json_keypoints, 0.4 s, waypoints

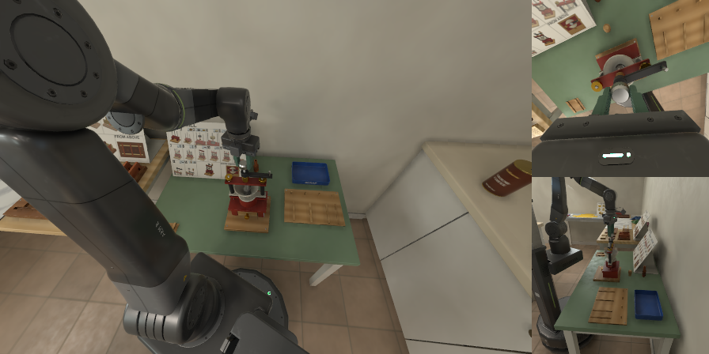R 147 -413 319, 0 0 -100, -99 -15 0, 33. Base. Head -61 50. Camera -133 -69 776, 31 -56 -77, -88 -48 0
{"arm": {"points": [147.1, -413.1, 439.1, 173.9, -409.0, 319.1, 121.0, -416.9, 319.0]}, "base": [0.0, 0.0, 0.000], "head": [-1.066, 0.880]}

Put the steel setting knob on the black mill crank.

{"arm": {"points": [148.9, -413.8, 439.2, 159.2, -412.4, 319.3, 139.4, -415.3, 319.2]}, "base": [-0.1, 0.1, 0.000]}
